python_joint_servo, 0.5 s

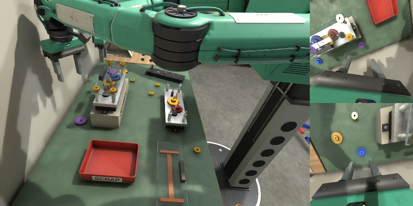R joints 80 24 -90 55 84 -81 31, 767 -224 132, 1 0 -100, 0 100 0, 46. L joints 86 12 -86 46 85 -91 0, 786 126 225, -2 1 -100, 55 83 0, 59. Torso joints 710. Base. Camera 519 657 552, -5 -79 -62, -99 -2 10
right.servo_j([1.389, 0.422, -1.569, 0.959, 1.471, -1.406, 0.541])
right.gripper.move(0.046)
left.servo_j([1.496, 0.207, -1.495, 0.796, 1.475, -1.581, 0.000])
left.gripper.move(0.059)
torso.move(0.710)
base.move(0.000, 0.000, 0.000)

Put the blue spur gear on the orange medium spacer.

right.servo_j([1.391, 0.424, -1.572, 0.962, 1.474, -1.405, 0.542])
left.servo_j([1.498, 0.208, -1.498, 0.799, 1.480, -1.580, 0.002])
torso.move(0.668)
